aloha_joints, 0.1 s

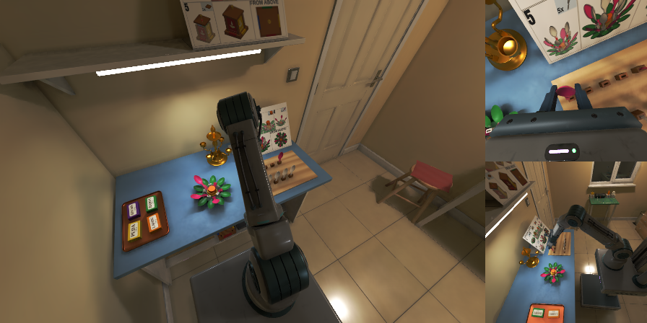R joints 5 50 -21 101 -115 -17 -59, 631 -205 908, 37 -11 -92, -30 -95 -1, 34. Torso joints 615. Base. Camera -3 117 1628, 63 -28 -72, -41 -91 0
[0.082, 0.870, -0.368, 1.764, -2.008, -0.301, -1.024, 0.31, 0.615, 0.000, 0.000, 0.000]

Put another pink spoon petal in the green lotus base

[-0.172, 0.961, -0.623, 1.689, -2.146, -0.515, -0.601, 0.00, 0.615, 0.000, 0.000, 0.000]
